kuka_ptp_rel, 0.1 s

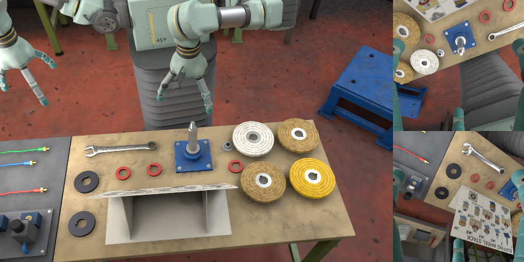R joints -2 123 18 103 -89 115 79, 348 -431 1242, 1 7 -100, 12 99 7, 142, tips 0 -82 147, 71 41 147, -71 41 147. L joints 117 10 -86 84 -108 126 -57, 453 -11 1224, 0 0 -100, 0 -100 0, 142, tips 0 82 147, 71 -41 147, -71 -41 147. Torso joints 402. Base. Camera 1101 -131 1936, -58 13 -80, 21 98 0

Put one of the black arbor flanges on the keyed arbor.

R: PTP_REL {A1 2.34, A2 -0.88, A3 -2.64, A4 -0.18, A5 0.17, A6 0.64, A7 -0.11}
L: PTP_REL {A1 0.05, A2 -0.01, A3 -0.02, A4 -0.08, A5 0.02, A6 0.04, A7 -0.08}
